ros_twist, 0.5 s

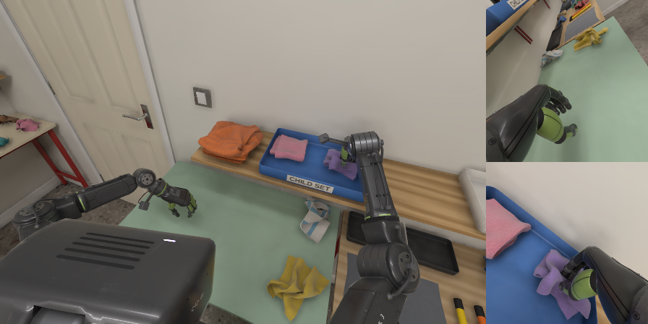R 740 -234 372, 18 0 -98, 98 0 18, 8, tips 14 34 125, 21 57 126, 4 56 126, -13 51 123, -27 51 109. L 461 291 143, 0 -1 -100, -41 91 -1, 31, tips 15 -24 124, 21 -69 125, 4 -70 125, -13 -70 122, -27 -72 109. Base. Camera 28 -136 923, 69 28 -67, 37 -93 0

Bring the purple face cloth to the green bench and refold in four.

right_twist: {linear: {x: 0.006, y: 0.000, z: 0.050}, angular: {x: 0.01, y: -0.09, z: 0.00}}
right_gripper: {position: 0.001}
right_thumb: {thumb_x: 0.000, thumb_y: 0.000, thumb_z: 0.000}
right_index: {index_x: 0.000, index_y: -0.003, index_z: -0.001}
right_middle: {middle_x: 0.000, middle_y: 0.000, middle_z: 0.000}
right_ring: {ring_x: 0.000, ring_y: 0.000, ring_z: 0.000}
right_little: {little_x: 0.000, little_y: -0.003, little_z: 0.000}
left_twist: {linear: {x: 0.000, y: 0.000, z: 0.000}, angular: {x: 0.00, y: 0.00, z: 0.00}}
left_gripper: {position: 0.030}
left_thumb: {thumb_x: 0.000, thumb_y: 0.000, thumb_z: 0.000}
left_index: {index_x: 0.000, index_y: 0.000, index_z: 0.000}
left_middle: {middle_x: 0.000, middle_y: 0.000, middle_z: 0.000}
left_ring: {ring_x: 0.000, ring_y: 0.000, ring_z: 0.000}
left_little: {little_x: 0.000, little_y: 0.000, little_z: 0.000}
cmd_vel: {linear: {x: 0.000, y: 0.000}, angular: {z: 0.000}}
